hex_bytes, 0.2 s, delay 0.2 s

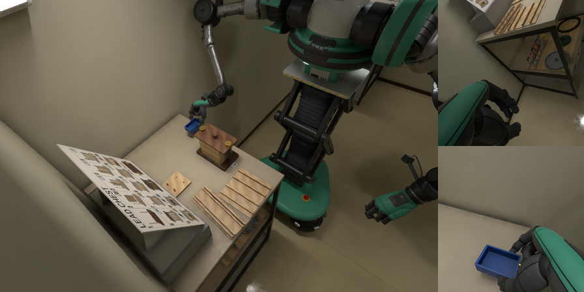R -187 812 814, -34 87 -37, -75 0 67, 24, tips 15 20 124, 15 73 125, 6 45 63, -10 42 56, -22 41 51. L 457 827 336, 0 100 0, 98 0 18, 13, tips 15 -33 124, 24 -61 125, 7 -61 125, -10 -40 66, -21 -39 60. Base. Camera 1672, -7 78 63, 100 9 0

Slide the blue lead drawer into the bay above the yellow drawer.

76273A7207E380082CE80800800800800800800800800800800800800800800800800800800800800800DCD800800800800800800800800800800800800800800800800800800
